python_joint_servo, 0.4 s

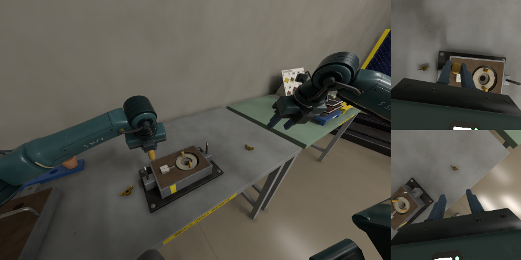R joints 86 87 -60 121 -97 95 49, 403 -414 242, 42 -12 -90, -29 -96 -1, 48. L joints 83 17 -74 99 -123 102 81, 513 31 158, 45 6 -89, 13 -99 0, 23. Torso joints 380. Base. Camera 115 -25 477, 80 -24 -55, -28 -96 0
right.servo_j([1.496, 1.525, -1.045, 2.120, -1.685, 1.662, 0.849])
right.gripper.move(0.048)
left.servo_j([1.440, 0.300, -1.295, 1.729, -2.142, 1.776, 1.417])
left.gripper.move(0.023)
torso.move(0.380)
base.move(0.000, 0.000, 0.000)

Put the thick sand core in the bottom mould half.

left.servo_j([1.447, 0.070, -1.339, 1.580, -2.159, 1.690, 1.328])
left.gripper.move(0.017)
